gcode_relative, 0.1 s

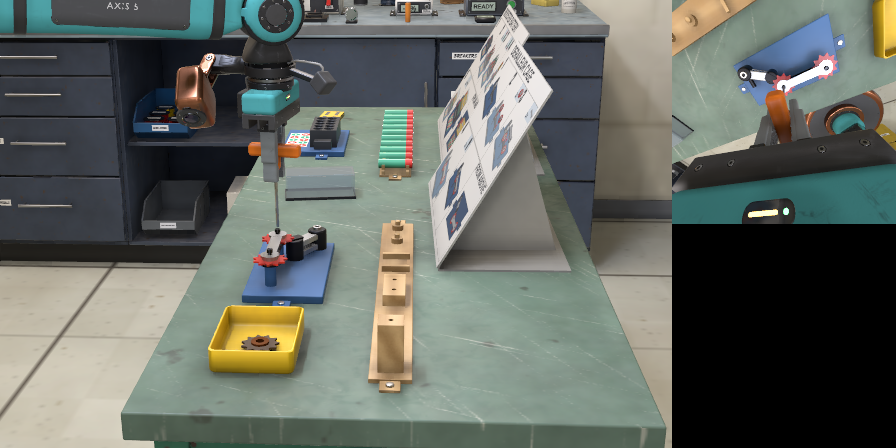R 606 211 151, 0 0 -100, -21 -98 0, 16. Camera 786 -1182 556, -6 94 -33, 100 6 -1

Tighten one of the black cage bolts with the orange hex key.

G91 G1 X0.0 Y0.1 Z-2.3 A0.1 B0.0 C2.0 S0.1
